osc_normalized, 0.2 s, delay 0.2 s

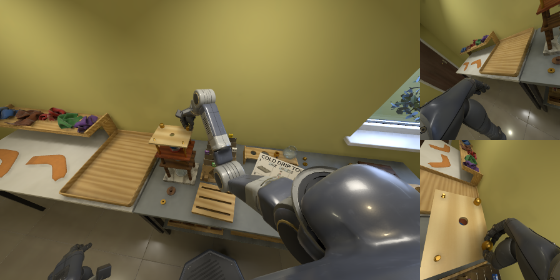R 651 -177 385, 0 0 -100, 96 29 0, 15, tips 15 33 123, 25 64 125, 6 62 124, -10 40 61, -21 40 56. L 297 297 254, 12 4 -99, -95 -28 -13, 96, tips 15 12 123, 21 -106 124, 4 -106 125, -13 -107 122, -28 -104 102. Base. Head -26 46. Camera 105 -36 860, 63 -30 -72, -44 -90 0

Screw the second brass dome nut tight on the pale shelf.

[0.000, 0.000, 0.000, 0.000, 0.004, -0.581, 1.00, -0.002, -0.024, 0.016, -0.003, 0.010, 0.005, 0.003, 0.007, 0.006, 0.000, 0.000, 0.000, -0.001, 0.004, -0.008, 0.000, 0.000, 0.000, 0.000, 0.000, 0.000, -1.00, 0.000, 0.000, 0.000, 0.000, 0.000, 0.000, 0.000, 0.000, 0.000, 0.000, 0.000, 0.000, 0.000, 0.000, 0.000, 0.000, 0.000, 0.000, 0.000, 0.000]
